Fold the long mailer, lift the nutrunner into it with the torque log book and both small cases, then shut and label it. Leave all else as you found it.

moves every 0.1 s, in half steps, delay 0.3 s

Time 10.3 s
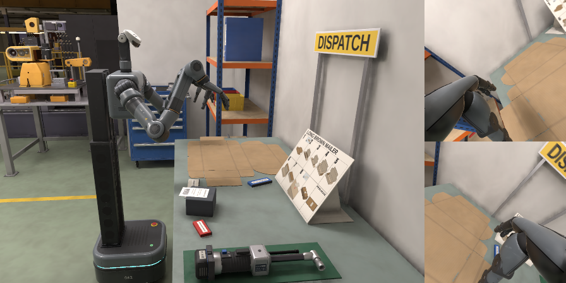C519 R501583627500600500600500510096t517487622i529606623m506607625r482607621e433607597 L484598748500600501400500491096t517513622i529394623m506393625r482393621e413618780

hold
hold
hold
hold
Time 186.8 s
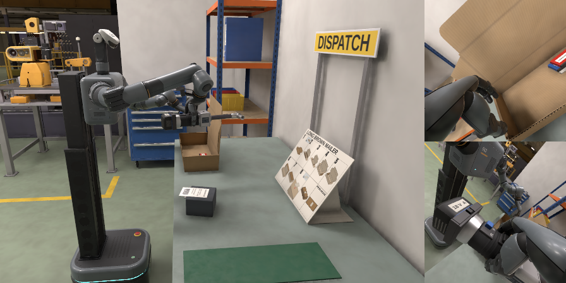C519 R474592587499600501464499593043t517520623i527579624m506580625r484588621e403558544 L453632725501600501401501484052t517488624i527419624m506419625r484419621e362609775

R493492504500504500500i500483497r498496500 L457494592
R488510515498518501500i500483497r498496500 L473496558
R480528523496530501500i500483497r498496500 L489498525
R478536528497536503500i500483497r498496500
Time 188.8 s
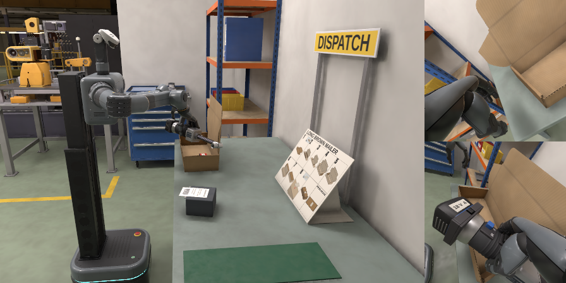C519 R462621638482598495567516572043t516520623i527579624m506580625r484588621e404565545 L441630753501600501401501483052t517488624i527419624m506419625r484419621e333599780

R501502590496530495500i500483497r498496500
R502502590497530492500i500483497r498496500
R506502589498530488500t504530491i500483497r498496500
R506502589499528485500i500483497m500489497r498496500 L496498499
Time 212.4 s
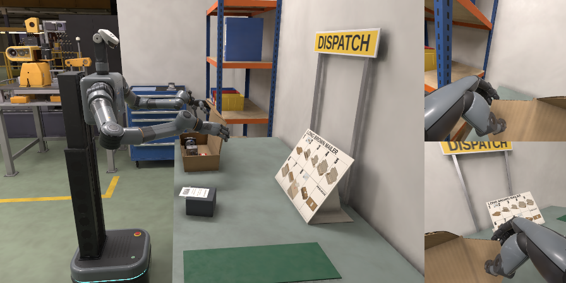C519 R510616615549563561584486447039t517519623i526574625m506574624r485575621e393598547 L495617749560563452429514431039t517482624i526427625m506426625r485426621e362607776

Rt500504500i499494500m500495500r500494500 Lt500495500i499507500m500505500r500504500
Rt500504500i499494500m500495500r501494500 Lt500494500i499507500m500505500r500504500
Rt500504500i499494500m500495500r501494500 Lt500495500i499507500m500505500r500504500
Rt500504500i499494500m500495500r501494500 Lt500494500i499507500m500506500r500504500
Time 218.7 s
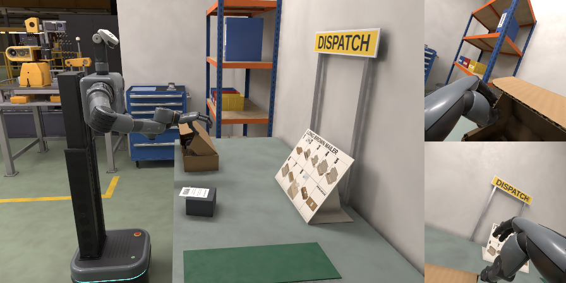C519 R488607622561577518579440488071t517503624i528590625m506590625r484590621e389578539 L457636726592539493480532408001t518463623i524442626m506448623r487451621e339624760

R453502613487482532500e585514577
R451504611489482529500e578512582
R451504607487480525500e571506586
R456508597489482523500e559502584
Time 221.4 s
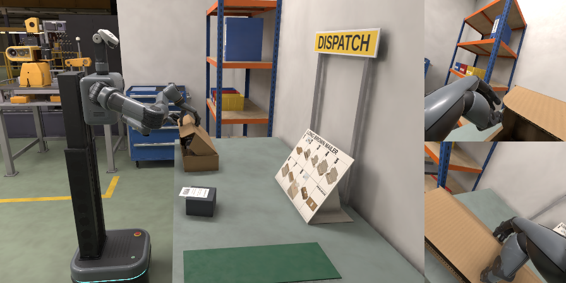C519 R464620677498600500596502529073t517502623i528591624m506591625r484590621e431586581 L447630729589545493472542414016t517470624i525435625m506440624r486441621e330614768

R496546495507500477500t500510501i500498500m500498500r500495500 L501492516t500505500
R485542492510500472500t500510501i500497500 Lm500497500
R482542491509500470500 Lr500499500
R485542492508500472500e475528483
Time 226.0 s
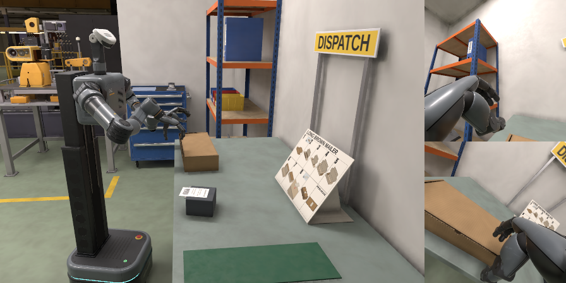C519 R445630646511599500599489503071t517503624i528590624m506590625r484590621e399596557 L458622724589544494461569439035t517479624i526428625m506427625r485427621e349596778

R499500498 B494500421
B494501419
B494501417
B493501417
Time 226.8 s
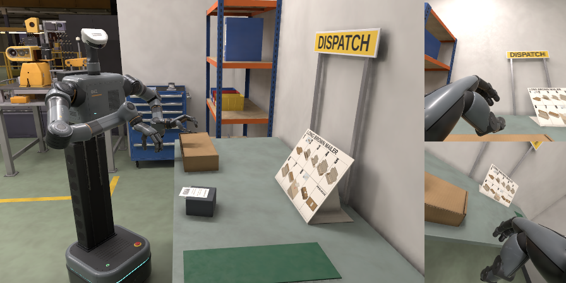C519 R421630599509599495590489457071t517503624i528590624m506590625r484590621e342596542 L469622662577544453438569463035t517479624i526428625m506427625r485427621e397596761

B494501424
B495500427
B495500431
L501500502 B495500436
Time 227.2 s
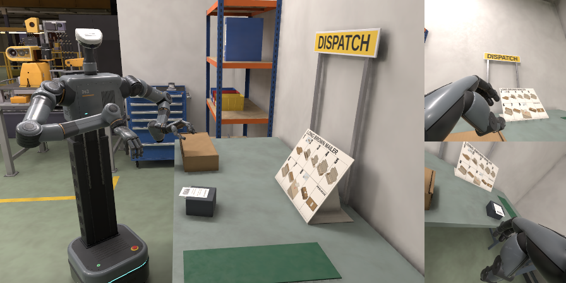C519 R402630581508599493576489436071t517503624i528590624m506590625r484590621e310596545 L463622630563544436431569480035t517479624i526428625m506427625r485427621e418596743

B495500441
B496500447
B497500453
R502500499 B497500459
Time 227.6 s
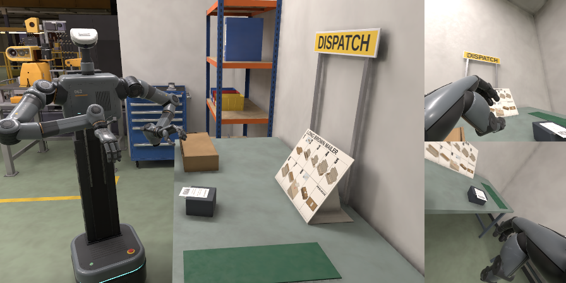C519 R382630569506599492562489422071t517503624i528590624m506590625r484590621e284596553 L452622605548544425428569494035t517479624i526428625m506427625r485427621e432596725

B497500466
L501500502 B498500473
R501498502 B499500480
B499500487
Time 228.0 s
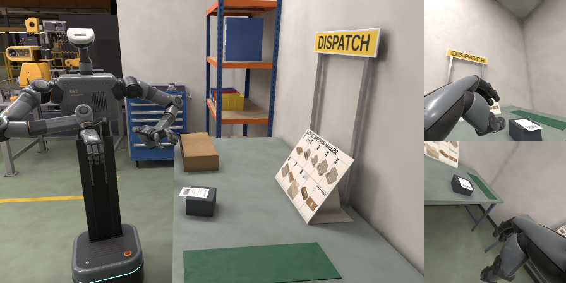C519 R367630564505599491550489414071t517503624i528590624m506590625r484590621e267596563 L442622590537544419428569505035t517479624i526428625m506427625r485427621e439596710

R503500501 L503500501
hold
hold
hold
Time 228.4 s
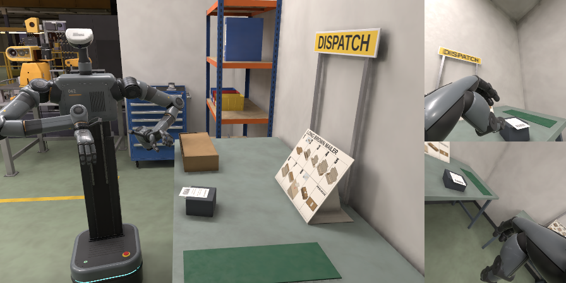C519 R361630563505599490545489411071t517503624i528590624m506590625r484590621e260596567 L438622584533544417428569508035t517479624i526428625m506427625r485427621e441596703

hold
L508510449517482494500
L518522397535464491500e471634381
L517526374542458492500e463628337
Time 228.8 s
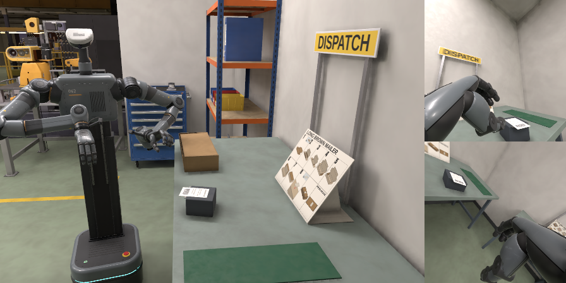C519 R362630563505599490545489411071t517503624i528590624m506590625r484590621e260596568 L438622585533544417428569508035t517479624i526428625m506427625r485427621e441595703

L514530371544458492500e455596319
L510528372544460492500e450560310
L511526376542460492500e444528314
L513524386537462492500e441500328
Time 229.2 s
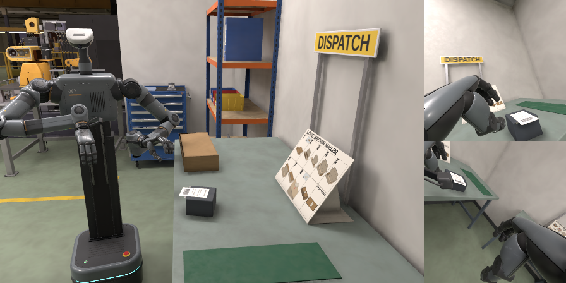C519 R362630563505599490545489412071t517503624i528590624m506590625r484590621e261596567 L443627564555559441431572507035t517479624i526428625m506427625r485427621e436617682

L514524396535466492500
L511516425528476495500
L506508466512488498500
L503502497502498499500
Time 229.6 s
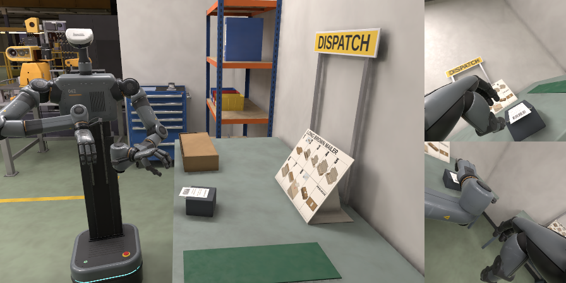C519 R362630563505599490545489412071t517503624i528590624m506590625r484590621e261596567 L446633539571567479433574508035t517479624i526428625m506427625r485427621e423624642

hold
hold
hold
hold
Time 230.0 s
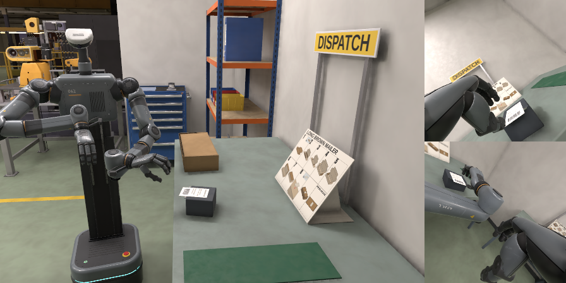C519 R362630563505599490545489412071t517503624i528590624m506590625r484590621e260596567 L447635533574567491434574510035t517479624i526428625m506427625r485427621e416620627

L497500497
hold
L499500498
hold
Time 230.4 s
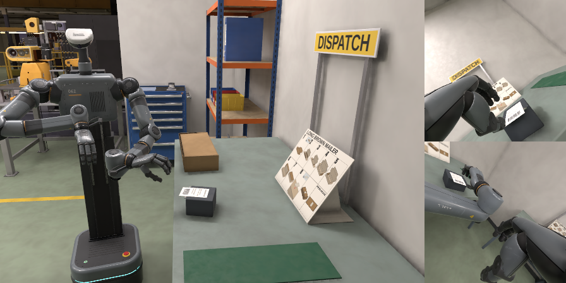C519 R362630563505599490545489412071t517503624i528590624m506590625r484590621e261596567 L447635533574567491434574510035t517479624i526428625m506427625r485427621e417621627

hold
L516522499499500496500
L532542496499500490500
R500500500 L540550495498500488500
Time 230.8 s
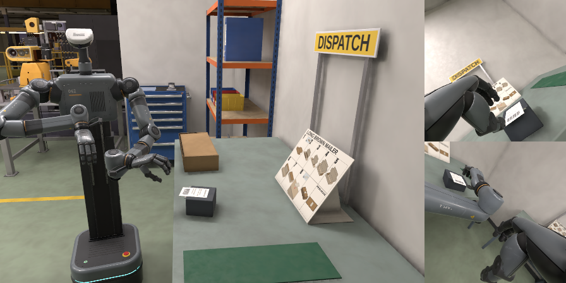C519 R362630563505599490545489412071t517503624i528590624m506590625r484590621e261596567 L447635532574567491434574510035t517479624i526428625m506427625r485427621e416620626

L540548495499502490500
L536542494499502492500
L534532495497500492500
L534524495
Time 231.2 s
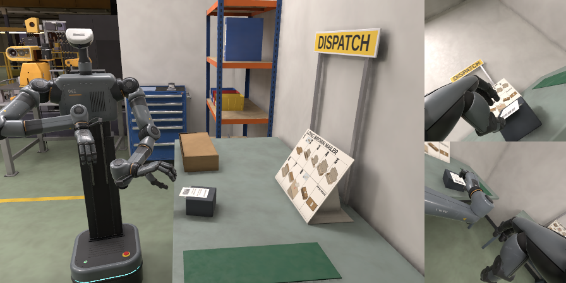C519 R362630563505599490545489412071t517503624i528590624m506590625r484590621e260596567 L454644531578561491439579509035t517479624i526428625m506427625r485427621e416620626

L534516495499500498500
L532508496
L528504497
L518502498
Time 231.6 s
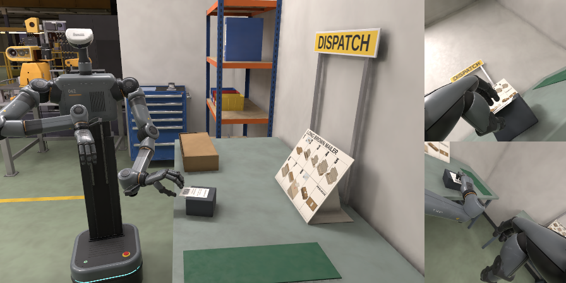C519 R362630563505599490545489412071t517503624i528590624m506590625r484590621e260596568 L462650530581558490443582508035t517479624i526428625m506427625r485427621e415619624

hold
hold
hold
hold
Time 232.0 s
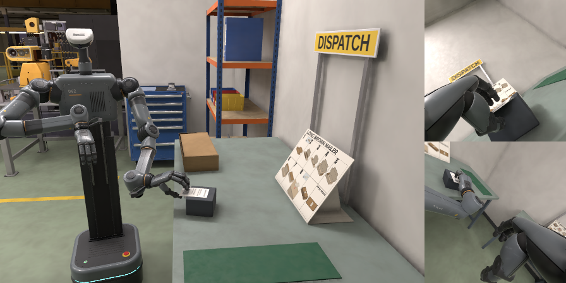C519 R362630563505599490545489412071t517503624i528590624m506590625r484590621e260596568 L467652529581558490443582508035t517479624i526428625m506427625r485427621e415618622

hold
L501498502
hold
L501498502
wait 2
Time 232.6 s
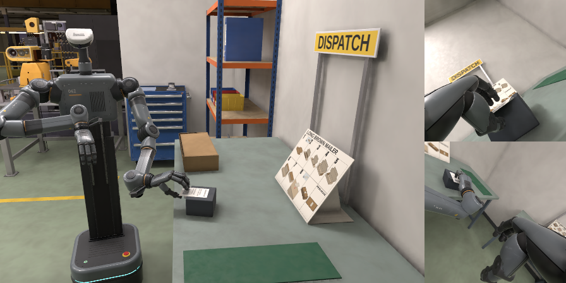C519 R362630563505599490545489412071t517503624i528590624m506590625r484590621e260596568 L467651529581558490443582508035t517479624i526428625m506427625r485427621e415618622

hold
Lt500495500i499507500m500506500r500505500
hold
Lt500495500i499507500m500506500r500505500
Lt500496500i499507500m500506500r500505500
Lt500496500i499507500m500506500r500505500
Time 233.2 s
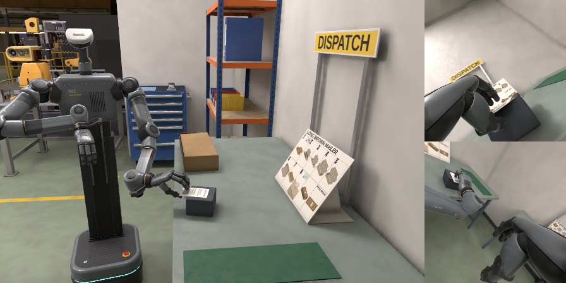C519 R362630563505599490545489412071t517503624i528590624m506590625r484590621e260596568 L467651529581558490443582508033t517478624i526429625m506428625r485428621e416618623

Lt500496500i499507499m500506499r500505500
Lt500496500i499508499m500506500r500505500
Lt500496500i499507500m500505500r500505500
Lt500495500m500505500r500506500
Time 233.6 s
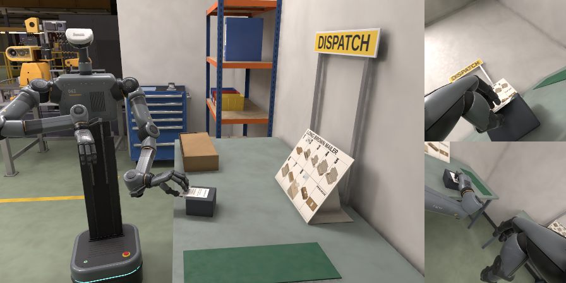C519 R362630563505599490545489412071t517503624i528590624m506590625r484590621e260596568 L467651529581558490443582508018t517472624i525439625m506436625r486435621e416618622

Lt500495500i500500499m500506500r500506500
Lt500495500i500500499m500505500r501506500
Lt500494500m500504500r500505500
Lt500496499i500503500m500502499r501507500
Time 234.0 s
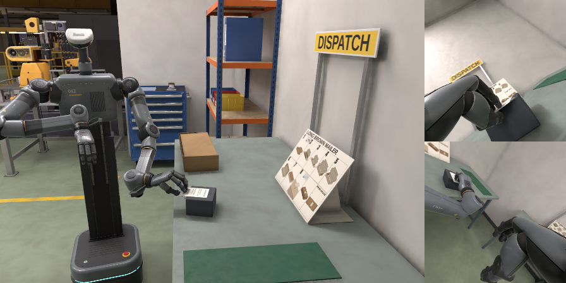C519 R362630563505599490545489412071t517503624i528590624m506590625r484590621e260596568 L467651529581557490443582508007t517467624i524446626m506443625r486441621e416618622

L505504503t501492497i500505499m500503498
Lr500503499
L503504501t501490497i500505498m500504498r500503499
L503504501
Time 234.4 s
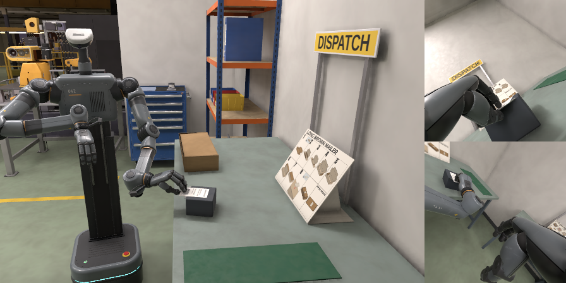C519 R362630563505599490545489412071t517503624i528590624m506590625r484590621e260596568 L467651529581557490443582508004t517465624i524445625m506445626r487448622e416618622

L501498502
L497490503t501490497i500506498m500505498
L492482503t501490497r500504498
L484474503501500502500t500490497i499507498r500505498
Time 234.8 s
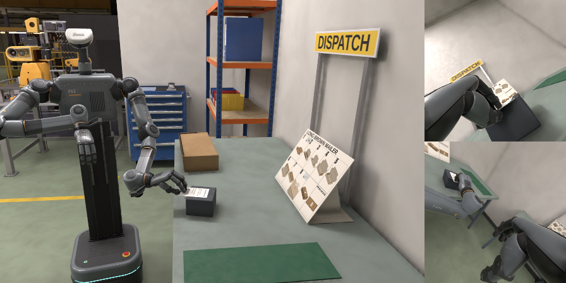C519 R362630563505599490545489412071t517503624i528590624m506590625r484590621e260596568 L467651529581557490444582508002t517465624i524447625m506446625r487449622e416618623

R499498503 L475466506
L470462504499500504500t501489497i499508497r500501499
R498500501 L469464502m500503499r500501500
L472464503501500504500e510498505
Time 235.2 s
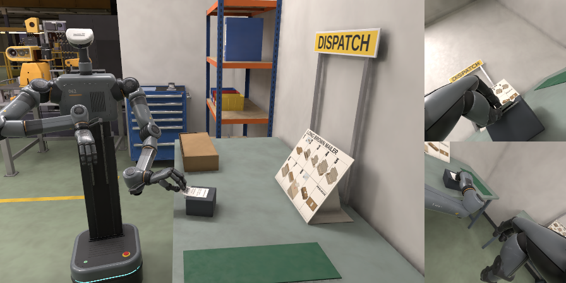C519 R362630563505599491545489412071t517503624i528590624m506590625r484590621e260596567 L466647530581558490443581509000t517462623i524448625m506448624r487452621e417618624

L470458504501500504500
L468452504501500504500
L466446505501500504500
L466440505499500504500
